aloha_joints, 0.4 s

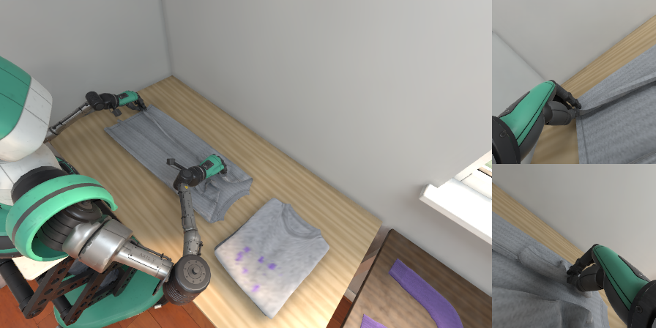R joints 45 65 -61 124 -3 -56 79, 544 -207 43, 46 0 -89, 89 0 46, 0, tips 14 39 125, 22 49 125, 6 50 126, -12 47 122, -28 49 109. L joints 3 29 5 119 21 -51 13, 548 306 34, 41 -1 -91, -91 0 -41, 0, tips 14 -46 124, 23 -57 127, 4 -44 124, -12 -46 122, -28 -49 110. Torso joints 212. Base. Camera 96 -620 887, 52 32 -79, 64 -76 11
[0.060, 0.512, 0.084, 2.074, 0.359, -0.885, 0.229, 0.00, 0.014, -0.046, 0.124, 0.023, -0.057, 0.127, 0.004, -0.044, 0.124, -0.012, -0.046, 0.122, -0.028, -0.049, 0.110, 0.789, 1.130, -1.066, 2.171, -0.045, -0.984, 1.383, 0.00, 0.014, 0.039, 0.125, 0.022, 0.049, 0.125, 0.006, 0.050, 0.126, -0.012, 0.047, 0.122, -0.028, 0.049, 0.109, 0.212, 0.000, 0.000, 0.000]

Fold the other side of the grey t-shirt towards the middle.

[0.029, 0.512, 0.098, 2.096, 0.361, -0.880, 0.230, 0.00, 0.019, -0.074, 0.108, 0.019, -0.033, 0.117, 0.005, -0.038, 0.121, -0.012, -0.047, 0.122, -0.028, -0.050, 0.110, 0.779, 1.138, -1.066, 2.182, -0.055, -0.986, 1.392, 0.00, 0.019, 0.072, 0.109, 0.019, 0.031, 0.117, 0.005, 0.039, 0.120, -0.012, 0.047, 0.122, -0.028, 0.050, 0.109, 0.212, 0.000, 0.000, 0.000]
